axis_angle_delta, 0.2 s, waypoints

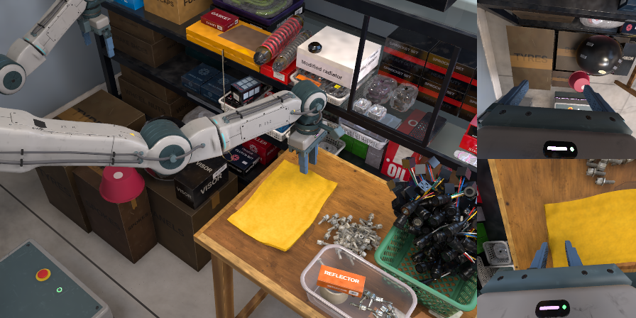R 730 -601 49, 0 -11 -99, -100 -3 0, 33. L 725 239 82, 0 0 -100, 0 -100 0, 110. Camera -96 -1052 977, 55 46 -70, 64 -77 -1

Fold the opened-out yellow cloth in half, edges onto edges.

right position: 0.9 0.1 -2.3; rotation: -0.92 -0.04 0.40 3.6
left position: 0.0 0.0 -0.1; rotation: -0.91 -0.40 -0.11 0.1
